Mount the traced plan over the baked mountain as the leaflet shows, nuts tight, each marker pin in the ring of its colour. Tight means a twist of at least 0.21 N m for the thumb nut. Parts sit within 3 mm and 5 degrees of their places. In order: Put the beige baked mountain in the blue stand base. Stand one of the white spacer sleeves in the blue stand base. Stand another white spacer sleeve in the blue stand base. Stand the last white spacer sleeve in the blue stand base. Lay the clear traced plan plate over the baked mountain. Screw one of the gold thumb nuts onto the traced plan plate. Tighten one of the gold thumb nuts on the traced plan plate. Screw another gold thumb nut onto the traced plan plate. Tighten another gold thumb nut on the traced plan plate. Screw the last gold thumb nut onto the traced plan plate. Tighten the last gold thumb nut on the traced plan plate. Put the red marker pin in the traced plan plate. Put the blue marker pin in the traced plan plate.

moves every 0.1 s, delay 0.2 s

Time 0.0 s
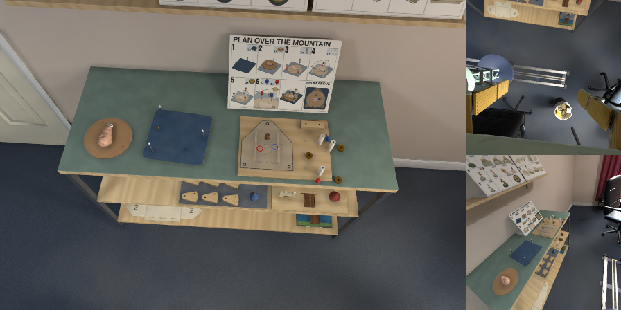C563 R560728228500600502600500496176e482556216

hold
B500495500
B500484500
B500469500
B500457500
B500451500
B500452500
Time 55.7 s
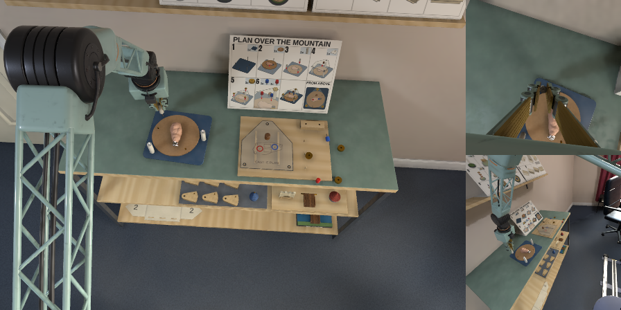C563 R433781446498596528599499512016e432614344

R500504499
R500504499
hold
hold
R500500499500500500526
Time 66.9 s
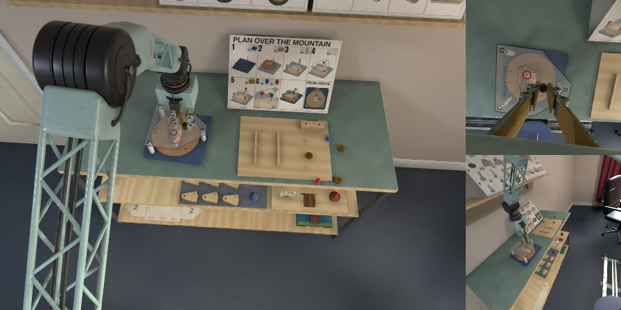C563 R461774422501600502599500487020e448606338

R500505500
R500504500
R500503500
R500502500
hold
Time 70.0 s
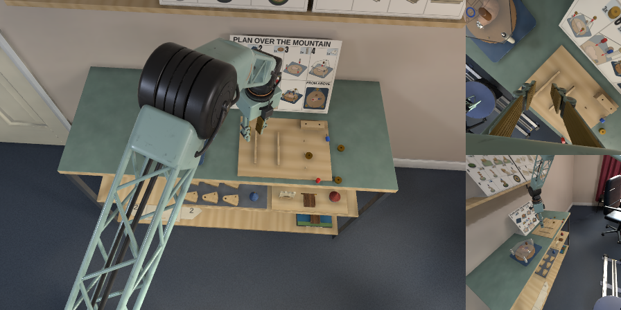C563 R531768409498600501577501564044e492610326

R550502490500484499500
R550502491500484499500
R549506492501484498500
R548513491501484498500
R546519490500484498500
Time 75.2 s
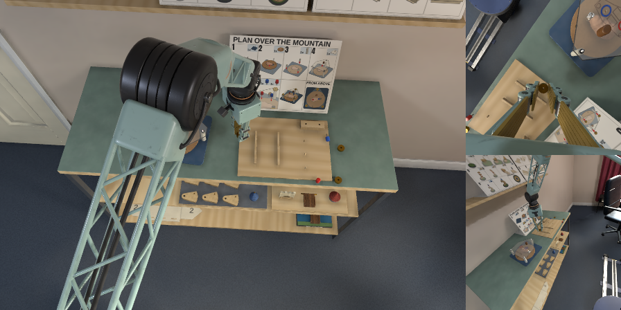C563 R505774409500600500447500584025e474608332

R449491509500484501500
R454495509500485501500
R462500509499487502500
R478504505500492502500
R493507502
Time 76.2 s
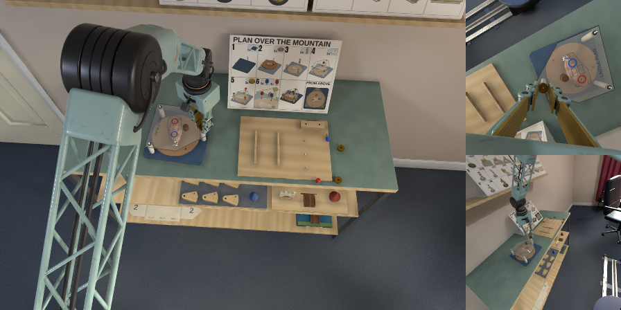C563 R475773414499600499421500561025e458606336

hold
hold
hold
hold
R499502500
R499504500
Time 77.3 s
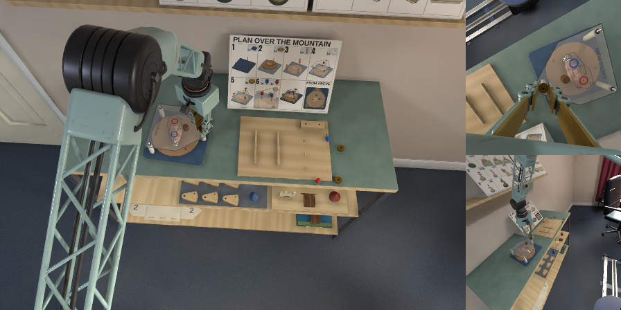C563 R475776414500600499421500561025e458607337

hold
hold
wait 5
R499500500500517500500
R499500500500534500500
R500500500500539500500
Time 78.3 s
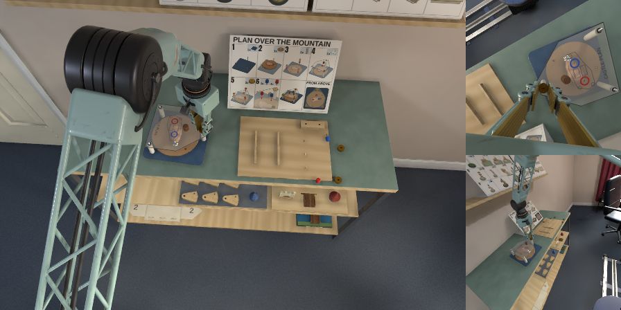C563 R475777414500600499423500564025e458608337

R500500500500539500500
R500500500500540500500
R500500500501540500500
R500500500501539500500
R500500500500539500500
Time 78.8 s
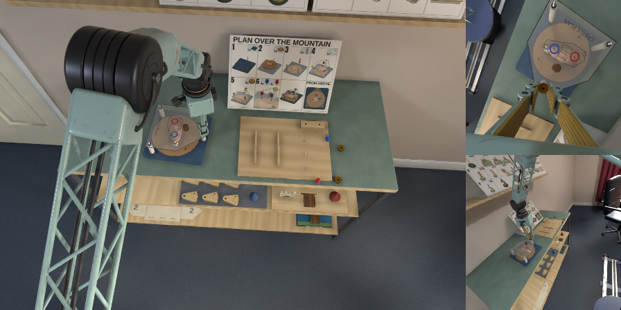C563 R474777416499600500488500599025e458608337

R499500500501539500500
R499500499501539500500
R499500499500539500500
R499500499500540500500
R499500499500540501500
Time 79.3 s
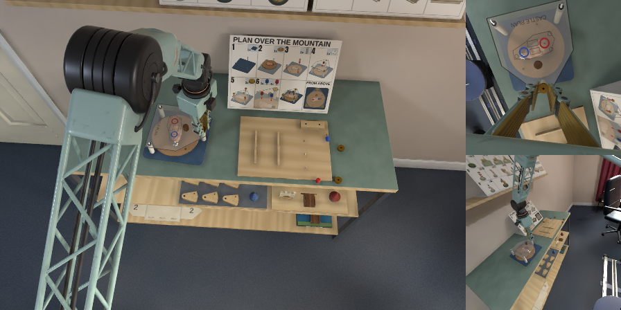C563 R474777418499600501560499580025e458608337

R499500499500540501500
R499500499500539500500
R499500500500539500500
R499500500500540500500
R499500500501540500500
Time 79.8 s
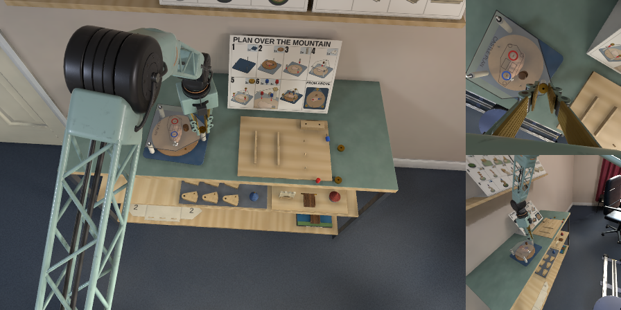C563 R476777419500600502599499516025e458608337

R499500500501539500500
R499500500500539500500
R499500500500540501500
R499500500500540501500
R499500500500539501500
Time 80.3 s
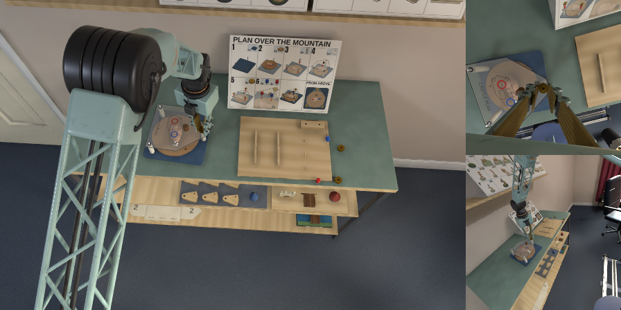C563 R478777419502600502582499443025e458608337

R499500500501539500500
R499500500501540500500
R499500500500540501500
R499500500500539501500
R499500500501539501500
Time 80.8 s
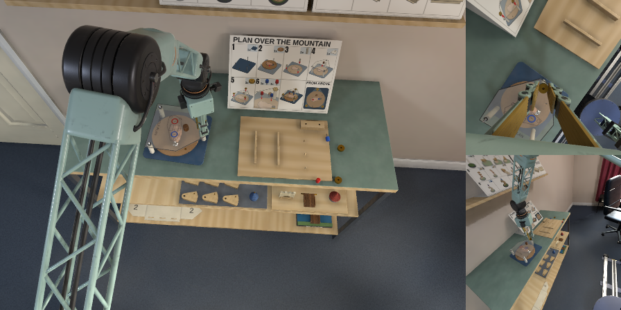C563 R479777417503600500519500402025e458608338

R499500500501540500500
R499500500500540500500
R499500500500539500500
R499500500501539501500
R499500500501539501500
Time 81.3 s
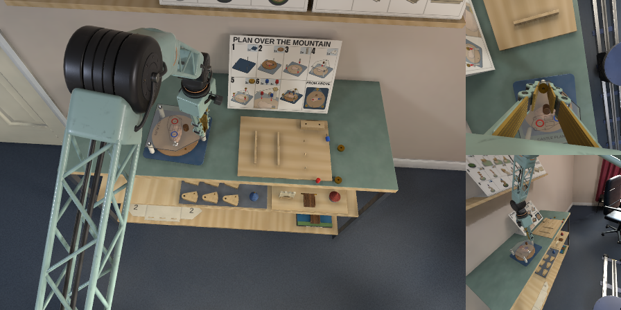C563 R479777415503600498446500416025e458608338

R499500500501540500500
R499500500500540500500
R499500500500539500500
R499500500500531500500
R499500500500516500500
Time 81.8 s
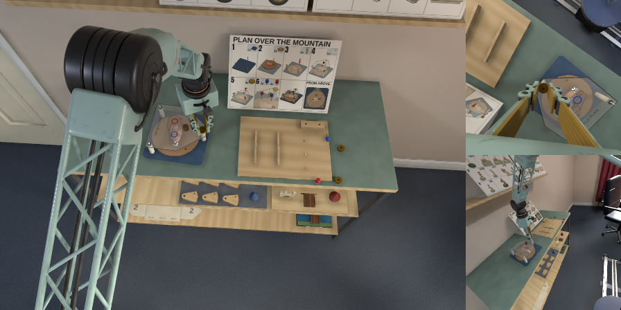C563 R477777414501600498403501477025e458608338

hold
hold
R500500500
hold
hold
R500500500500500500500
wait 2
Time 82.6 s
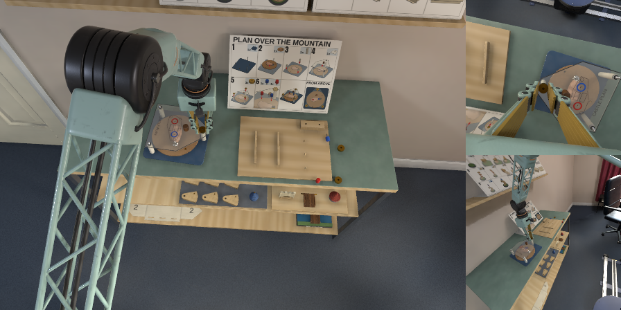C563 R477777414501600498400501499025e458608338

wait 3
R500500500500500500514
R500500500500500500509
hold
hold
R500500500500491500500
R500500500500477500500
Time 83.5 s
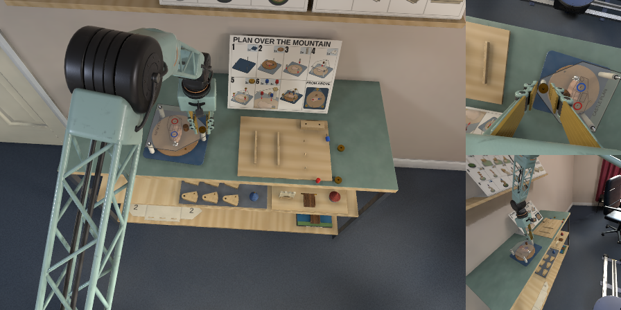C563 R477777414501600498400501497034e458608338

R499500500500467500500
R499500500500462500500
R500500500500460500500
R500500500500460500500
R500500500499460500500
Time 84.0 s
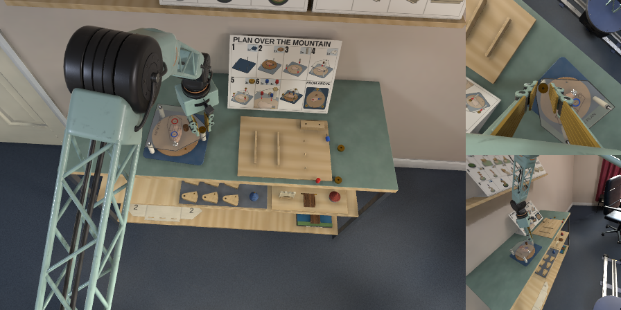C563 R478777414502600499419501441034e458608337

R500500500499460500500
R500500500500460500500
R500500500500460500500
R500500500500460500500
R500501500500460500500
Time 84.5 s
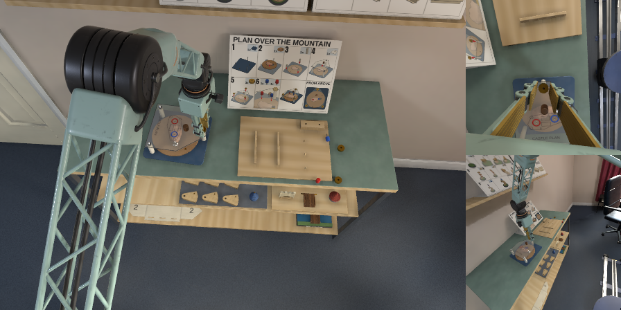C563 R479777416503600500484500401034e458608338

R501500500499460500500
R500499500499460500500
R500500500500460500500
R500499500500460500500
R500500500500460500500
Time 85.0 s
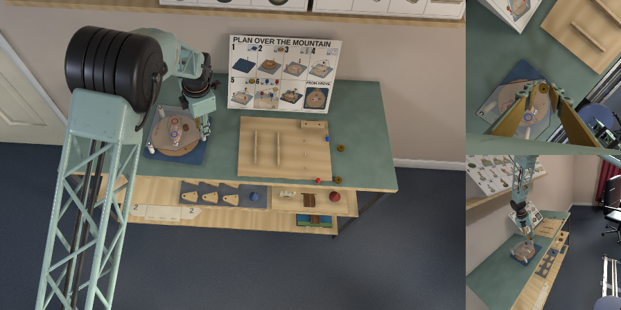C563 R479777418502600501558500418034e458608338

R499501500500459500500
R500500499500460500500
R500500500499460500500
R500500500499460500500
R500500500500460500500
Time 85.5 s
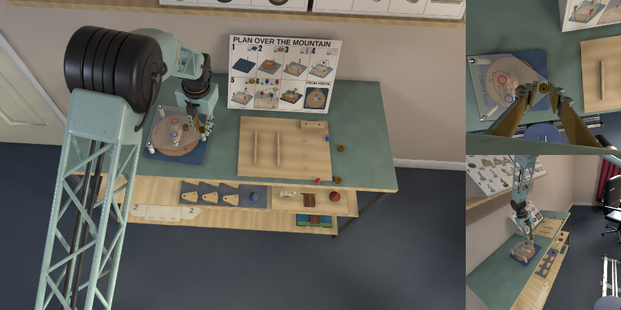C563 R477777419501600502599500483034e458608338

R500500500500460500500
R500500500500460500500
R500500500500460500500
R501500500500460500500
R501500500500459500500
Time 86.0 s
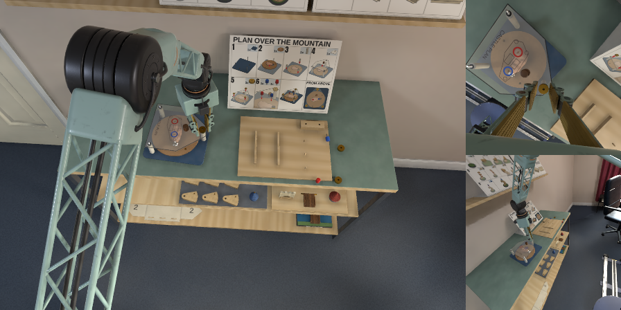C563 R475777419499600502577500563034e458608338

R500501500500460500500
R500500500500460500500
R500500500500460500500
R500500499499460500500
R499499499499460500500
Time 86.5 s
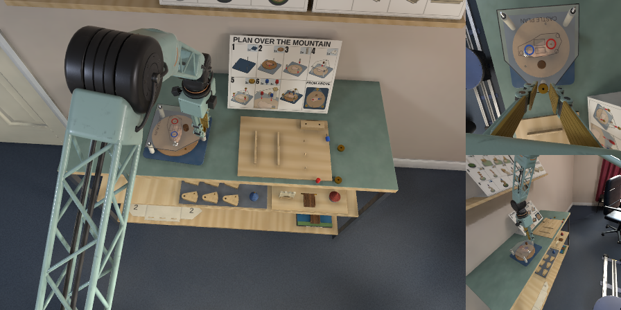C563 R474777417498600501518500598034e458608337

R499499500500460500500
R500500500500460500500
R500500500500459500500
R500500500500462500500
R500500500500477500500
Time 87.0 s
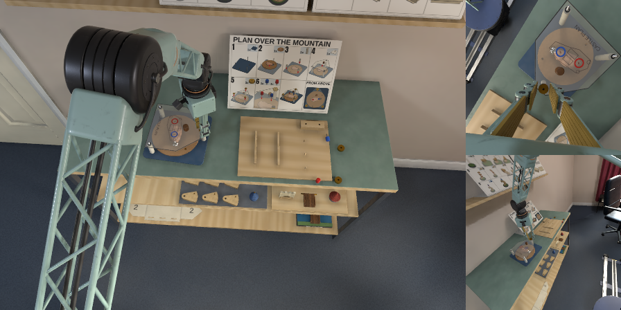C563 R474777415499600499443501582034e458608337

hold
hold
hold
R500500500500500500485
R500500500
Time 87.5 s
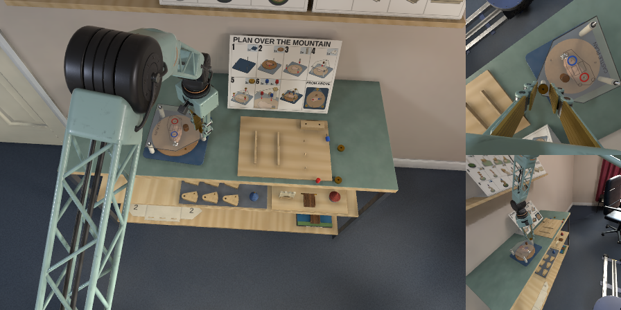C563 R474777414499600498428501569034e458608338

hold
hold
R500499500500503500500
R500499500500518500493
R500499500500533500504
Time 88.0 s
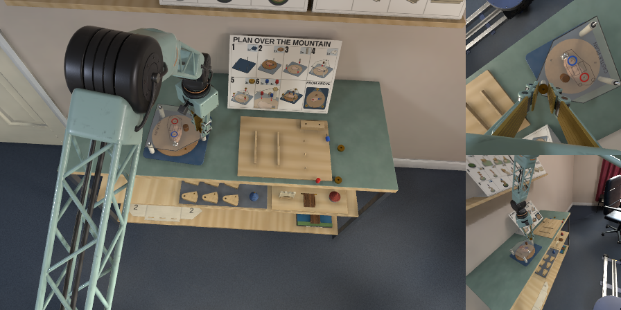C563 R474777414499600498432501573025e458608338

R500499500500539500500
R500499500501540500500
R500499500501540500500
R500499500500541500500
R500499500500541500500
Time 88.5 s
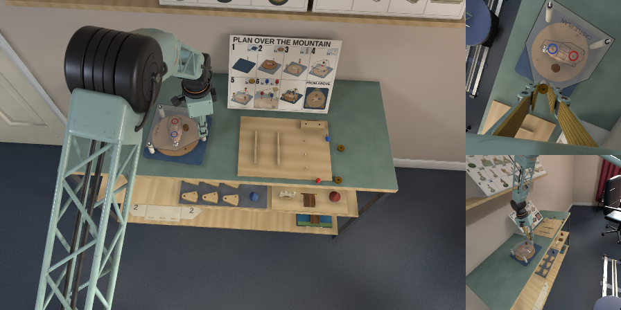C563 R474777417499600500500500600025e458608337

R500499500500540500500
R500499500500540500500
R499499500500540500500
R500499499500540500500
R500499499500540500500
